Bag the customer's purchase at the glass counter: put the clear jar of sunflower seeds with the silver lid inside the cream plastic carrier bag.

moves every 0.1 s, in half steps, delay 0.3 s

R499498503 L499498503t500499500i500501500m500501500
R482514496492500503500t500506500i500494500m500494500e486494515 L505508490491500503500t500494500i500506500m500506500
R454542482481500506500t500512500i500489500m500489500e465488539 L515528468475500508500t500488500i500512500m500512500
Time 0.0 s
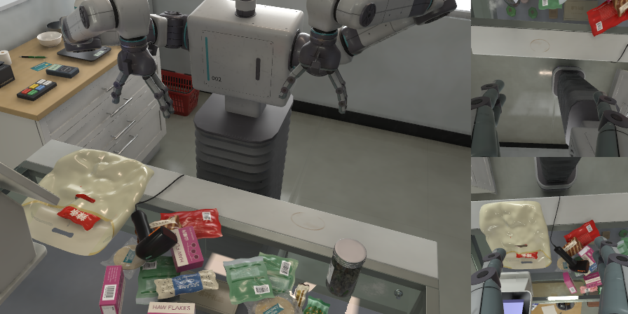C537 R446632476500600500594500467126t500425646i512574647m488574647e392613542 L552624474500600501406500533126t500575645i512426647m488426647e628578527

R437558475473500509500t500511500i500489500m500489500e454496551 L521540455468498511500t500488500i500512500m500512500
R432564474470500510500t500510499i500489499m500489499e453518549 L524544452465498510500t500496501i500503501m500503501
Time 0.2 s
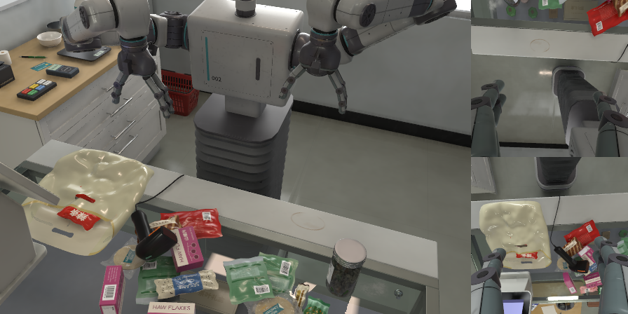C537 R446633475500600500594500467126t500425646i512574647m488574647e392613542 L552625473500600500406500533126t500574646i512427647m488427647e628578527

R434564472470500510500t500507500i500489500m500489500e458532544 L523544450463498510500t500485502i500510502m500510502
R434564472472500510500t500506500i500489500m500489500e461536542 L523542448464498512500t500501500i500502500m500502500
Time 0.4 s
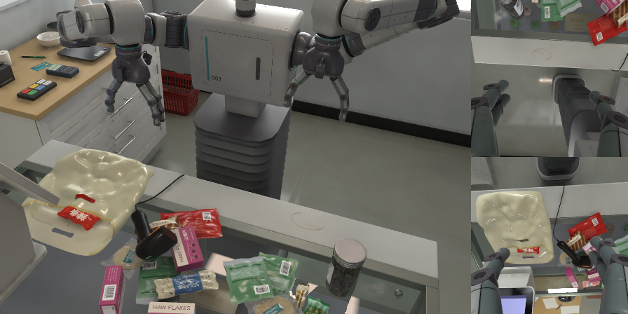C537 R439638472496600491594500466114t500434646i512565647m488565647e389612546 L554629468496599489406500533114t500567646i512435647m488435647e632581528

R435562471472500510500t500505500i500488500m500488500e465538541 L523542450464498512500t500501499
R434566472472500510500t500506500i500489500m500489500e467546541 L526546451463498510500t500501499i500500499m500500499
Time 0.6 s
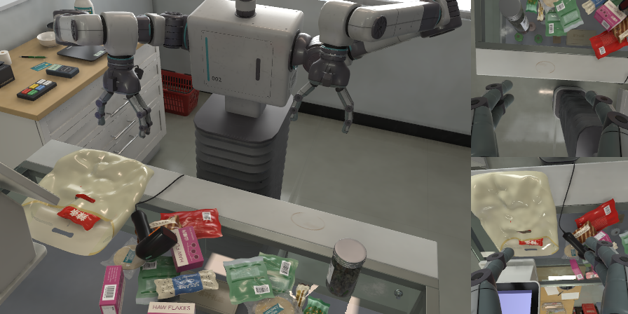C537 R432646469493598480594500467103t500439646i512559647m488559647e383614552 L556634462492597476405500532109t500564646i512437647m488437647e637588529

R446552476475500508500t500507500i500489500m500489500 L522538459469498508500t500482501i500512501m500512501
R459540484481500506500t500508500i500488500m500488500 L511528469477500506500t500496500i500502500m500502500e516584490
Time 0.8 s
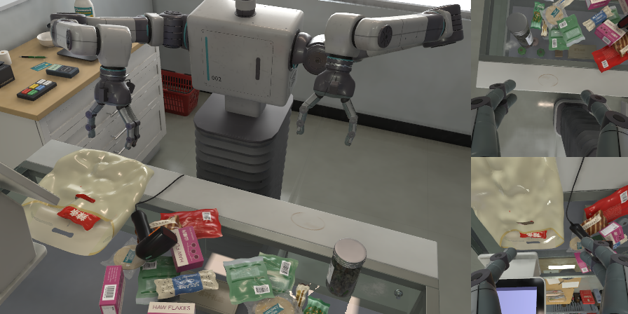C537 R425653465489595470594500467093t500442646i512553647m488553647e379617556 L559639456488592463405500532099t500559647i512442648m488442648e642596529

R469532489487500504500t500509500i500489500m500489500 L507522477480500504500t500505499i500496499m500496499e510516516
R472530492489500504500t500509500i500495500m500495500 L512518479482498504500t500511498
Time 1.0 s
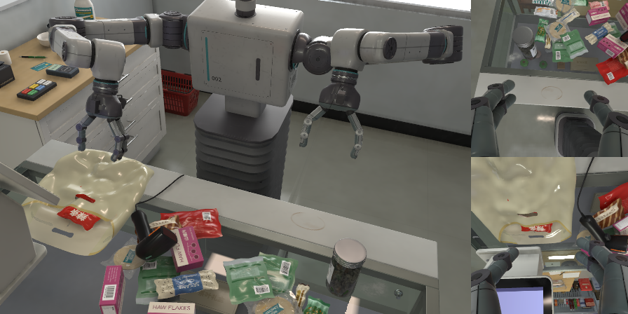C537 R418660461486591460594500466082t500446646i512546647m488546647e375622561 L561644450484586452405500531101t500560646i512442647m488442647e647609529

R468538492487500504500t500509500i500496500m500496500 L517524475479498505500
R459552484481500506500t500509500 L520538464473498509500
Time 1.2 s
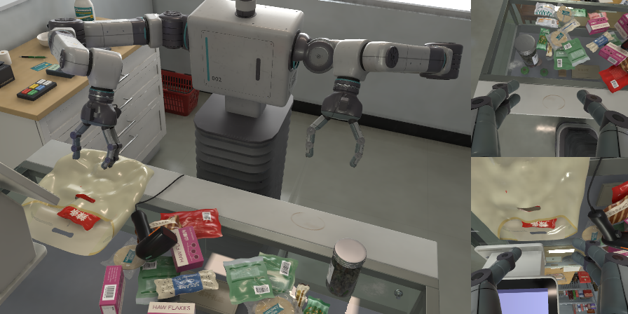C537 R414664459484588455594500467071t500451646i512539647m488539647e373625564 L561647446482582445405500532088t500552647i512447648m488447648e649620528

R460564482481500506500t500501500i500497500m500497500 L522544453468498511500
R473570488489500504500t500511498i500489498m500489498 L525548447464498512500
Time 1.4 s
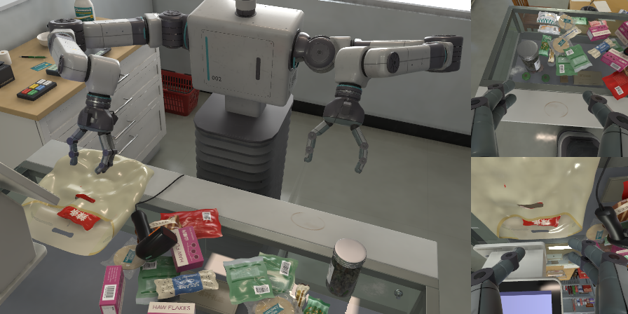C537 R411668458483586451594500467062t500456646i512535647m488535647e372626566 L563649443481577439405501531102t500560646i512441647m488441647e650616532

R486556496494500502500t500504500i500499500m500499500 L525548447464500512500
R496528499t500510498i500495499m500495499 L523548448463500510500
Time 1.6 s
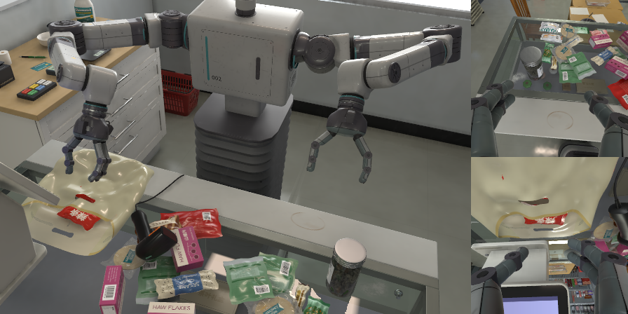C537 R406674456480581445594500466056t500461646i512534647m488534647e371629569 L565654439479570431404501530104t500561646i512440647m488440647e650612537

Rt500500501i500505501m500505501 L523546450463498510500
Rt500499500 L523546448464498512500
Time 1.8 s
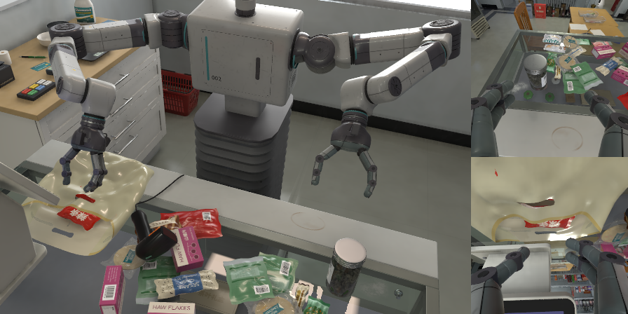C537 R404682454480579443594500467047t500465645i512529646m488529646e370632570 L568659432477558422404500529104t500561645i512440647m488440647e651610540

L516536459472498510500
L506516479485498505500
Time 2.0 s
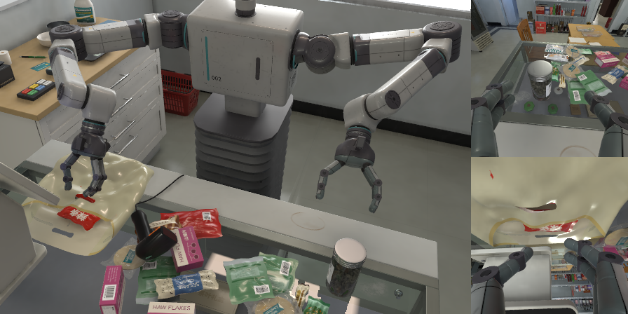C537 R403684454479579442594500467043t500468645i512529646m488529646e370634571 L570664426475547415404501529104t500561645i512440647m488440647e651611539

hold
hold
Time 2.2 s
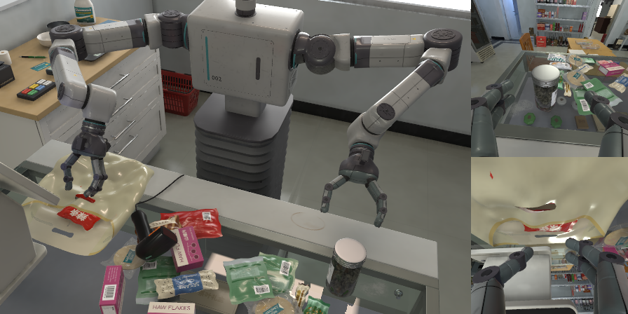C537 R404684454479579442594500467048t500467645i512532647m488532647e370634571 L573669420473535410404500529104t500561645i512440647m488440647e652616537

hold
hold
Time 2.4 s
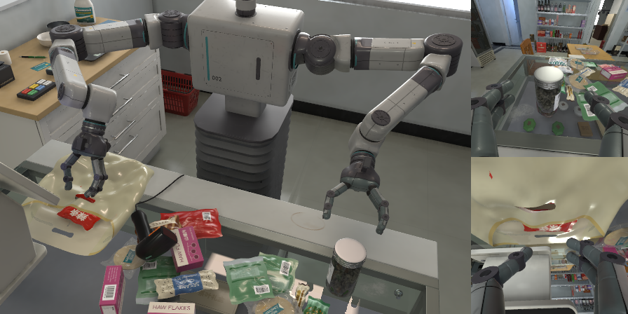C537 R404684454479579442594500467049t500466645i512533647m488533647e370634571 L574671418473531409404500529104t500561645i512440647m488440647e652619536

hold
R499496503 L499494503
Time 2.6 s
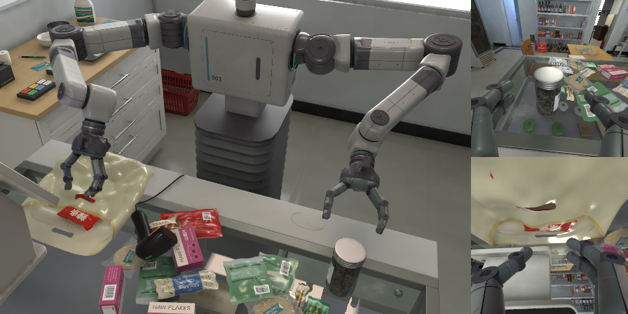C537 R403684454479579442594500467049t500466645i512533647m488533647e370634571 L573671419473531409404500528104t500561645i512440647m488440647e652620536

hold
hold
L499496504
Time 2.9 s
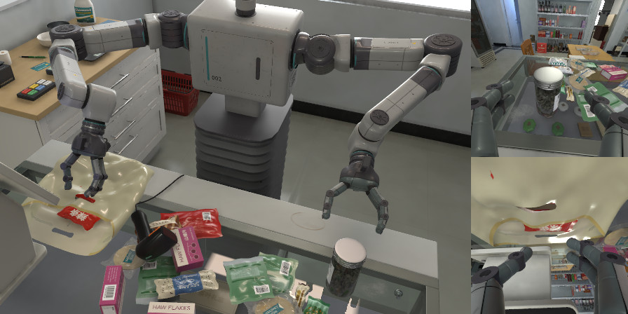C537 R403684454479579442594500466049t500466645i512533647m488533647e370634571 L573671419473531409404500528104t500561645i512440647m488440647e652620536

hold
R501498504 L500498500
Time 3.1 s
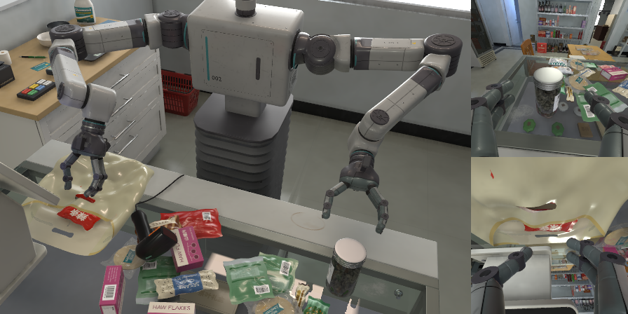C537 R403684454479579442594500467049t500466645i512533647m488533647e370634571 L573670419473531409404500528104t500561645i512440647m488440647e652620536

R500514506 L496512480
R501534508 L489526460
R500540506500498500500 L485530450
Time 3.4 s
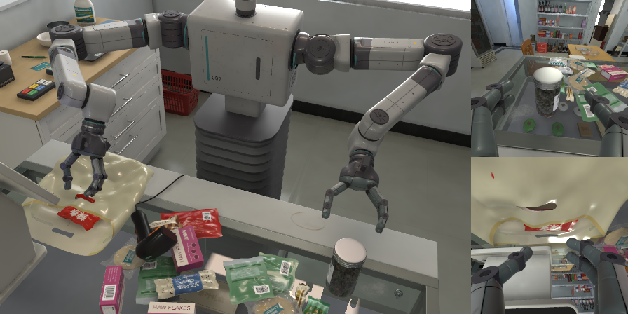C537 R403684454479579442594500467049t500466645i512533647m488533647e370634571 L573670419473531409404500528104t500561645i512440647m488440647e652620536

R500536506 L486526452
R499534509 L487524456
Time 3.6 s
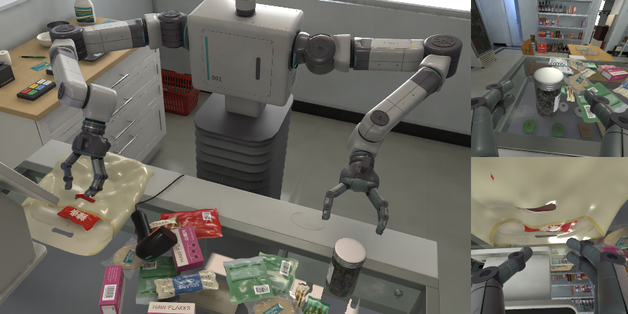C537 R403685455479579442594500466049t500466645i512533647m488533647e370634571 L573671417473531409404500528104t500561645i512440647m488440647e651621534

R501532508e500506500 L489522460
R500526506497500499500e501504497 L487518462
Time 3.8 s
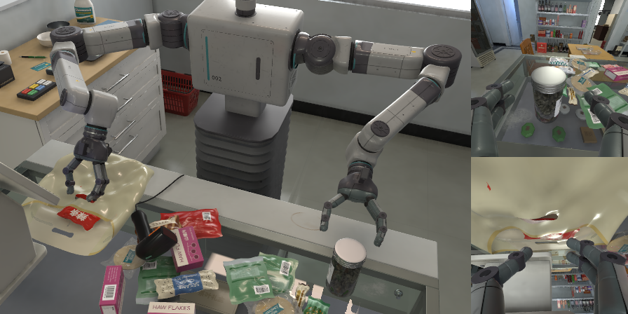C537 R404690455480579442594500467049t500466645i512533647m488533647e370636571 L571675411473531409404500528104t500561645i512440647m488440647e650627529

R499518504 L489510468
R499510504 L494504481
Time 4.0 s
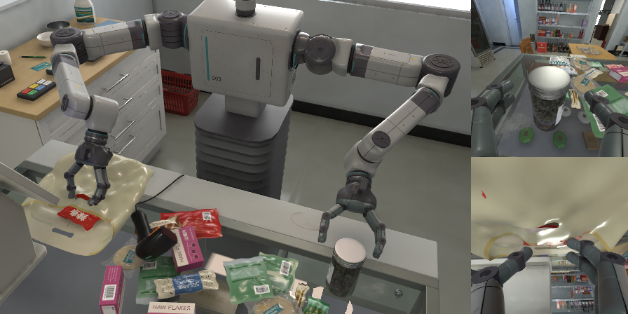C537 R404694456480579442595500467049t500466645i512533647m488533647e370638572 L570678406473531409404500528104t500561645i512440647m488440647e649632525

hold
hold
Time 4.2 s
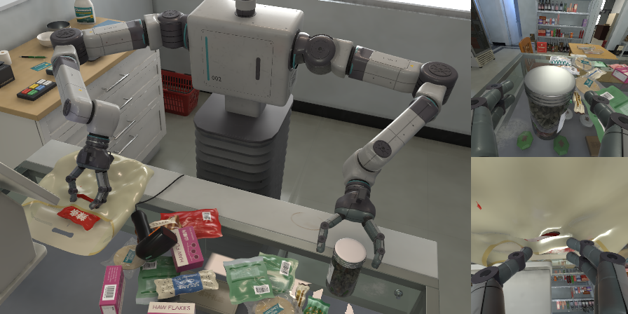C537 R404697456480579442594500467049t500466645i512533647m488533647e370638572 L569681401473531409404500528104t500561645i512440647m488440647e647636521

R499498503
hold
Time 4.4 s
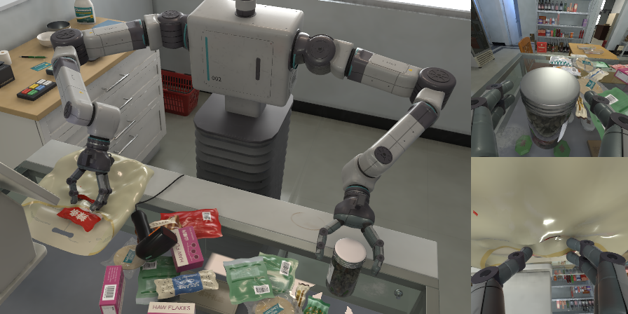C537 R404699456480579441595499467049t500466645i512533647m488533647e370638572 L568682398473531409404500528104t500561645i512440647m488440647e646639519

hold
hold
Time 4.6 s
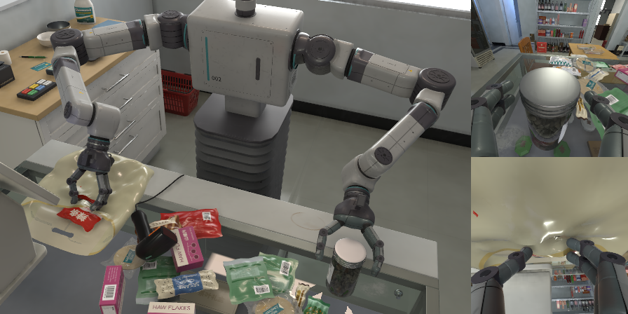C537 R404699456480578441595499467050t500466645i512533647m488533647e370638572 L568682398473531409404500528104t500561645i512440647m488440647e646639519

hold
hold
hold
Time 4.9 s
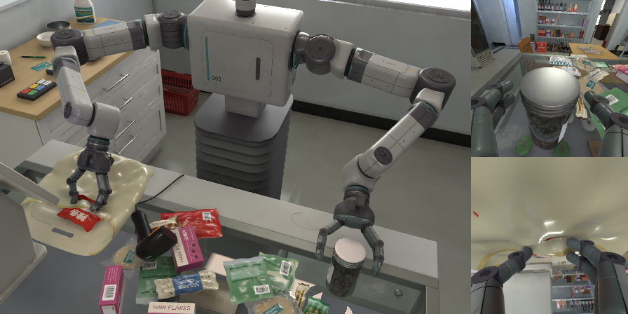C537 R404699456480579441594499467050t500466645i512533647m488533647e370638572 L568682398473531409404500528104t500561645i512440647m488440647e646639519

hold
hold
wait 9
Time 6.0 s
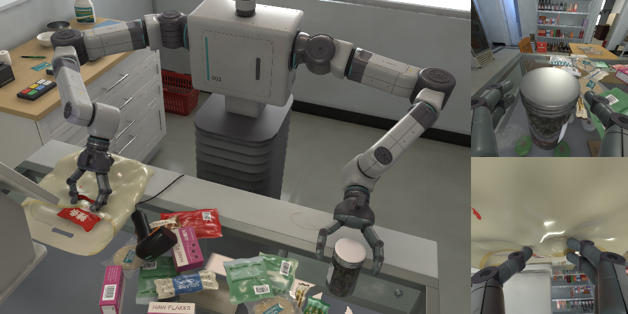C537 R404699456480579441595499467050t500466645i512533647m488533647e370638572 L568682398473531409404500528104t500561645i512440647m488440647e646639519

hold
hold
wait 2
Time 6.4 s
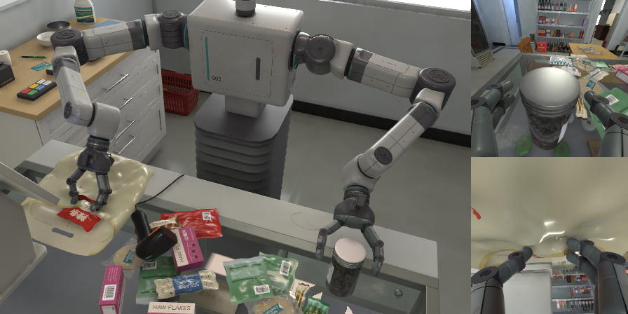C537 R404699456480579441595499467050t500466645i512533647m488533647e370638572 L568682398473531409404500528104t500561645i512440647m488440647e646639519

hold
hold
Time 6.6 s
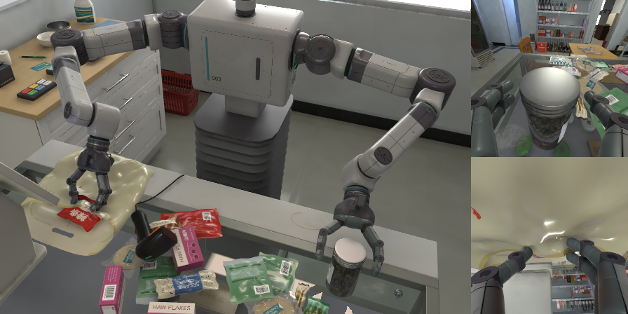C537 R404699456480579441595499467050t500466645i512533647m488533647e370638572 L568682398473531409404500528104t500561645i512440647m488440647e646639519

hold
hold
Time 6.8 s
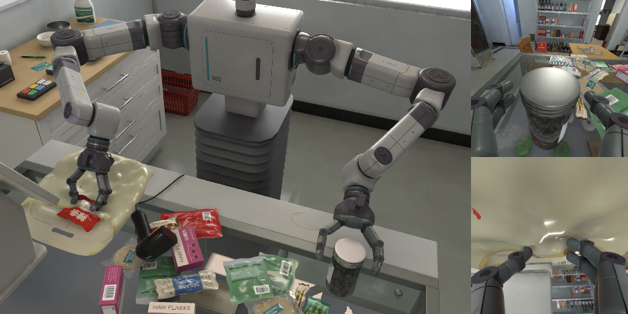C537 R404699456480579441594499467050t500466645i512533647m488533647e370638572 L568682398473531409404500528104t500561645i512440647m488440647e646639519

hold
hold
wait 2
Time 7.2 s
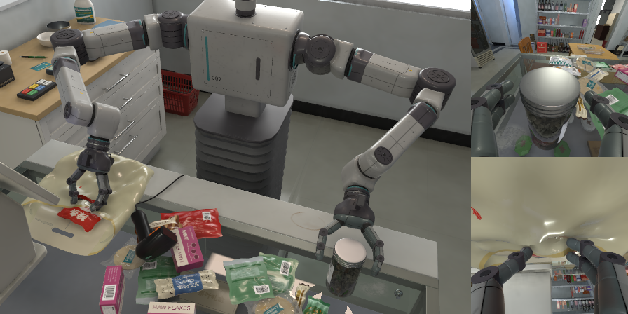C537 R404699456480579441595499467050t500466645i512533647m488533647e370638572 L568682398473531409404500528104t500561645i512440647m488440647e646639519

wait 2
Rt500501501i500498500m500498500 L501496508t500497500i500501500m500501500
Rt500505501i500495500m500495500 L501496510t500492500i500507500m500507500
Rt500505500 L501496508t500487500i500512500m500512500
Rt500506500i500494500m500494500 Lt500490500i500512500m500512500
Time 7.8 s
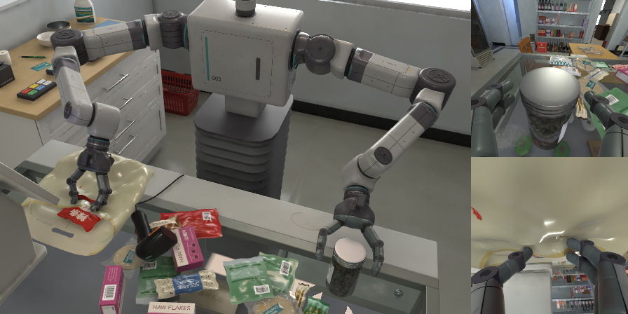C537 R404699456480579441594499467050t500466645i512533647m488533647e370638572 L568682398473531409404500528104t500561645i512440647m488440647e646639519

Rt500506500i500494500m500494500 Lt500494500i500512500m500512500
Rt500506500i500494500m500494500 Lt500497500i500512500m500512500
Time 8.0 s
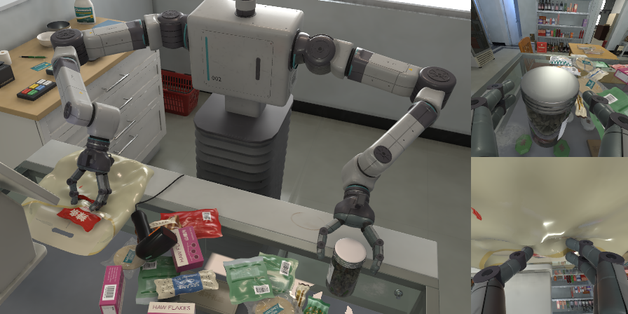C537 R404699456480579441595499467045t500468646i512531647m488531647e370638572 L568682399473531409404500528096t500557645i512443647m488443647e646638520

Rt500506500i500494500m500494500 Lt500496500i500512500m500512500
Rt500506500i500494500m500494500 Lt500494500i500512500m500512500
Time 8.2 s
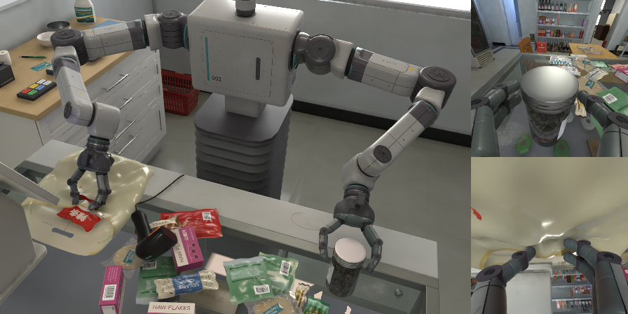C537 R404699456480579441595499467039t500472646i512528647m488527647e370638572 L568682399473531409404500528081t500550645i512451647m488451647e646638520

Rt500506500i500494500m500494500 Lt500492500i500511500m500503500
R499496503t500506500i500494500m500494500 L499492504t500491500i500505500m500497500
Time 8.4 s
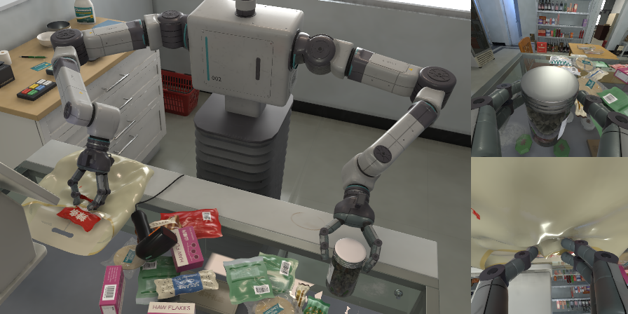C537 R404699456480579441595499467031t500475646i512524647m488524647e370638572 L568682399473531409404500528073t500548646i512458647m488458647e646638520

R499488503t500506500i500494500m500494500 L497464505t500499500i500501500m500501500
R499480503t500506500i500494500m500494500 L491434505t500488498i500510498m500512498
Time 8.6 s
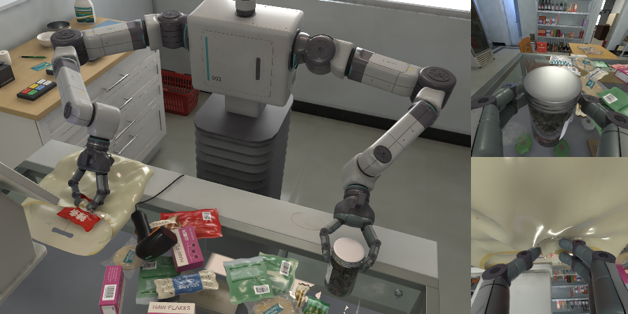C537 R404699456480579441595499467025t500479646i512521647m488521647e370638572 L568682399473531409404500528063t500545646i512465647m488464647e646638520

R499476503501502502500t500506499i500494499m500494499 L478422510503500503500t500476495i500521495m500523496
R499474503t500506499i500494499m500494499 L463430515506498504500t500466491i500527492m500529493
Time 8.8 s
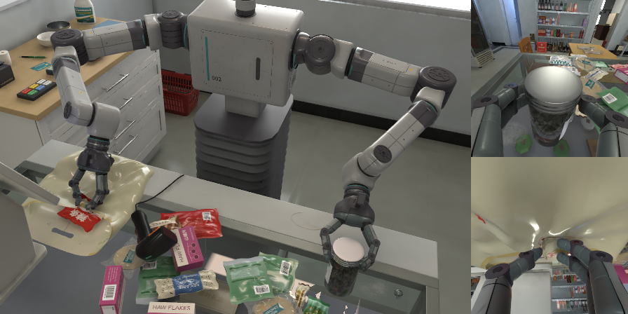C537 R404699456480579441595499467019t500482646i512518647m488517647e370638572 L568681400473531409404500528062t500543646i512465647m488462647e646638520

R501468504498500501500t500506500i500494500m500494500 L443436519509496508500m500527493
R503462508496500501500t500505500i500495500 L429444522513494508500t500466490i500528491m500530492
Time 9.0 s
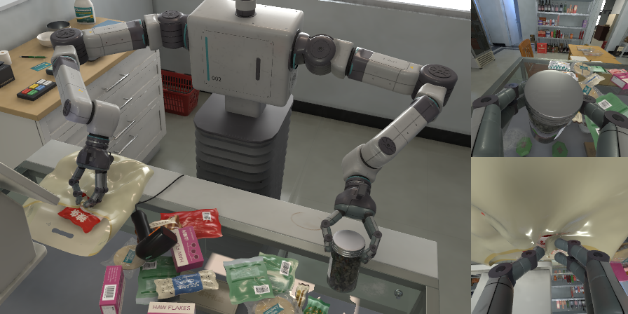C537 R404697456480579442594500467012t500485646i512515647m488514647e370638572 L567673400473531409404500528058t500541645i512467647m488464647e647636521

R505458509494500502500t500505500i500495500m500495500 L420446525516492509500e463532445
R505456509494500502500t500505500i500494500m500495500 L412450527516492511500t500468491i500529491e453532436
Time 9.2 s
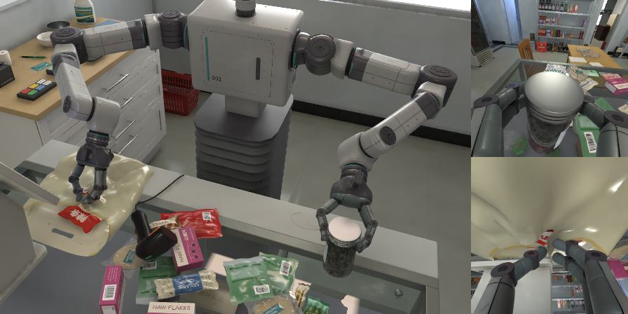C537 R404694456479579442594500467005t500489645i512512647m488510646e370637572 L562666401474533409404497527055t500539645i512468646m488465647e646636520

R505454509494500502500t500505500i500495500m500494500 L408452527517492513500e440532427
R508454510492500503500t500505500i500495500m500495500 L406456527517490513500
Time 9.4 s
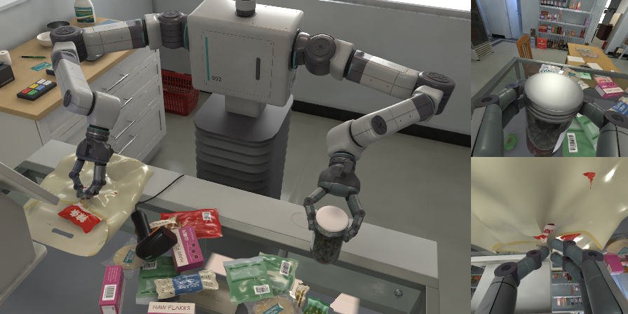C537 R404690457479577440594500467000t500492646i512509647m488508647e369636573 L554661403475538411403492524054t500538644i512468646m488465647e644639516

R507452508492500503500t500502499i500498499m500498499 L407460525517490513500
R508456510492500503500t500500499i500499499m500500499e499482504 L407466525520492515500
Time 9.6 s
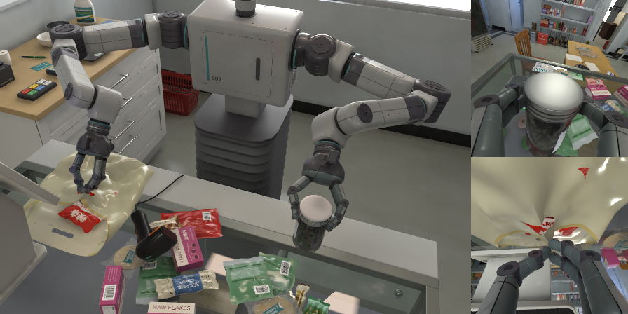C537 R405685457478576439594500467000t500494646i512506647m488505647e369635574 L544656406476542413403486520054t500538644i512468646m488465647e639642510

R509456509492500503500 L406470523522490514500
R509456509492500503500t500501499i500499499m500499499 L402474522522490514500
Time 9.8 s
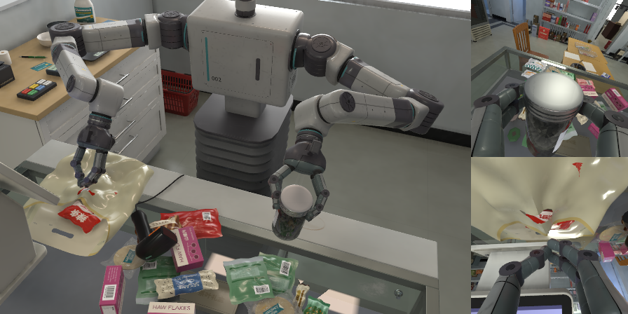C537 R406680458477574437594500467000t500495647i512505648m488504648e368634575 L534651409477547415403480516054t500538644i512468646m488465647e632646501

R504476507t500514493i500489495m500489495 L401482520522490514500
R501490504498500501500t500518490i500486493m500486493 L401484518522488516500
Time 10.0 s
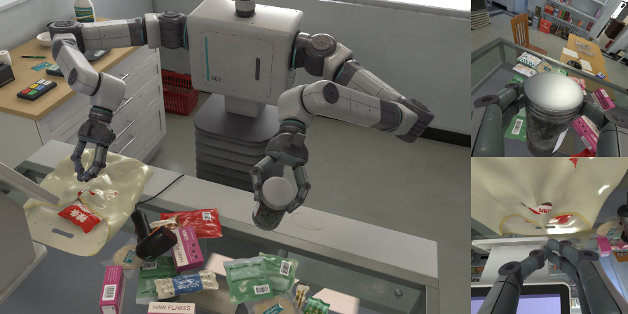C537 R406675459477572434594500467000t500494646i512505647m488505647e368632576 L524648411477552418404474511054t500538644i512468646m488465647e623648494

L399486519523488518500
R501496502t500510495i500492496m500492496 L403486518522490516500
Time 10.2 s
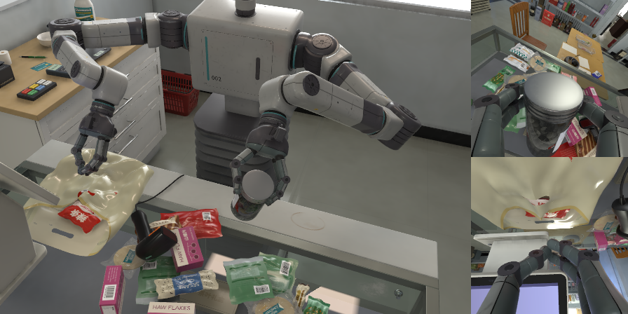C537 R407671459476570433594500467000t500495646i512505647m488505647e368630577 L513646413477558422405468505054t500538644i512468646m488465647e612649487

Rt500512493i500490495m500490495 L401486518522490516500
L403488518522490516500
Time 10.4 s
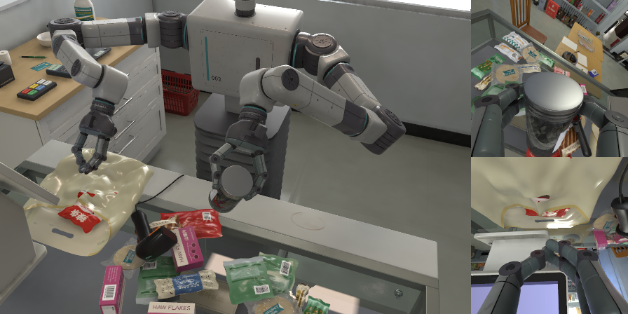C537 R407671459476570433594500467000t500498644i512502646m488502646e368630577 L501645415477563426407463497054t500538644i512468646m488465647e600649481

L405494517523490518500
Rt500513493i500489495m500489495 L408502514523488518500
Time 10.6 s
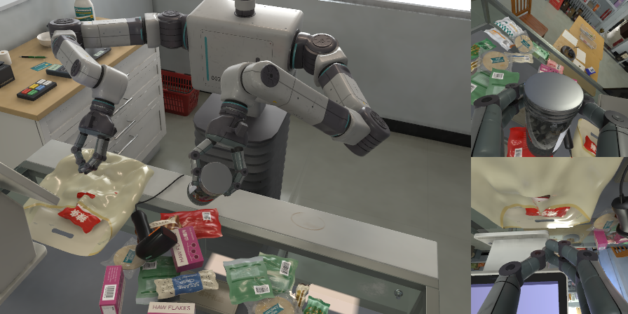C537 R407671459476570433594500467000t500498644i512502646m488502646e368630577 L490644417476568431410458490054t500538644i512468646m488465647e589648478

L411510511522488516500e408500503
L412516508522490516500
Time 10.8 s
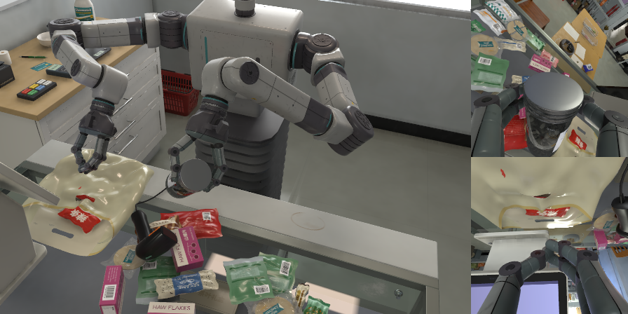C537 R407671460476570433594500467000t500498644i512502646m488502646e368630577 L479644419475572436413454482054t500538644i512468646m488465647e578646476

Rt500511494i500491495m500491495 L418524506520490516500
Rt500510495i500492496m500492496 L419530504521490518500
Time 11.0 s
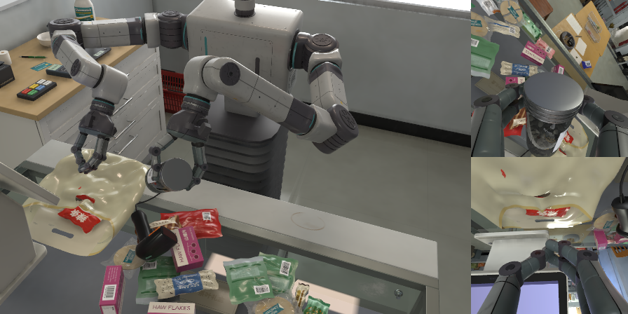C537 R407671460476570433594500467000t500498644i512502646m488502646e368630577 L469645420473576441417451474054t500538644i512468646m488465647e568645475

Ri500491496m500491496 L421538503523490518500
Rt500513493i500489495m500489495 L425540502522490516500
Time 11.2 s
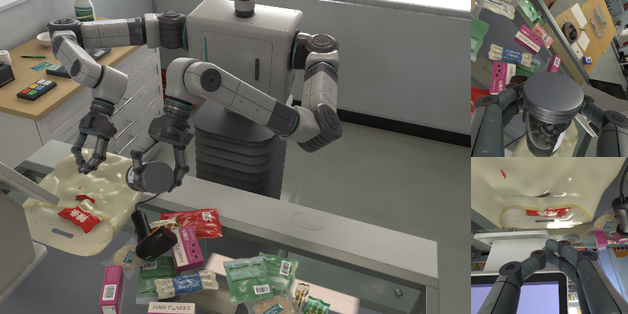C537 R407671459476570433594500467000t500498644i512502646m488502646e368631577 L459647421471580447421449467054t500538644i512468646m488465647e558645476

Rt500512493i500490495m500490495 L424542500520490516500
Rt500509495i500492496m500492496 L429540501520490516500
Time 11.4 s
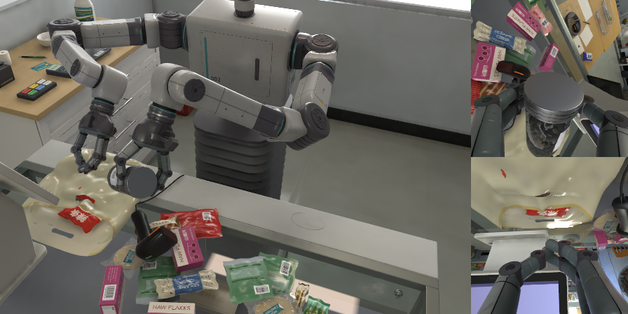C537 R407671460476570433594500467000t500498644i512502646m488502646e368630577 L449651421468582452426447459054t500538644i512468646m488465647e550645478

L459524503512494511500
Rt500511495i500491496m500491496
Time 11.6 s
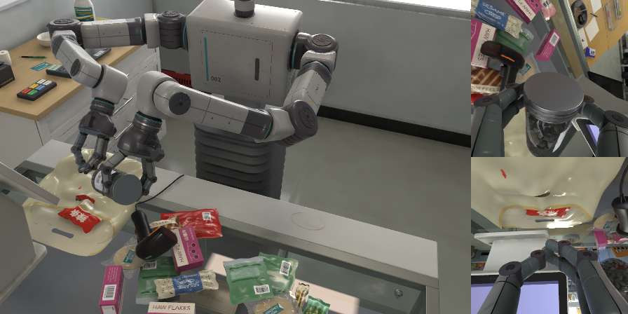C537 R407671460476570433594500467000t500498644i512502646m488502646e368630577 L440656421465584458431447451054t500538644i512468646m488465647e543645480

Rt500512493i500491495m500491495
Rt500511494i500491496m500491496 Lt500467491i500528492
